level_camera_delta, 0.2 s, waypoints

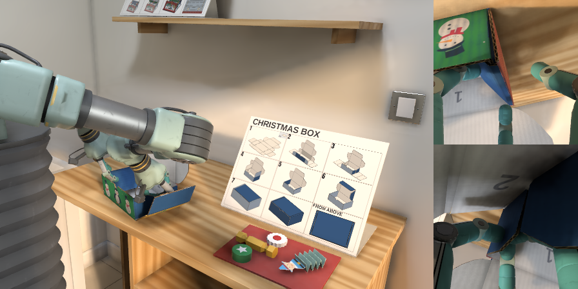R -133 491 1012, 41 81 43, -71 -1 70, 0, tips 0 -10 132, 5 5 133, -5 5 132. L -317 462 1135, 37 85 37, -83 13 54, 64, tips 0 41 146, 34 -20 147, -35 -20 146. Base. Camera 540, 1 31 95, 100 -3 0

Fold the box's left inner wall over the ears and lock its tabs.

R501506499499500500519t500519484i477485473m523484472 L512505503500516508501t500500500i503502500m500500500 B500500500
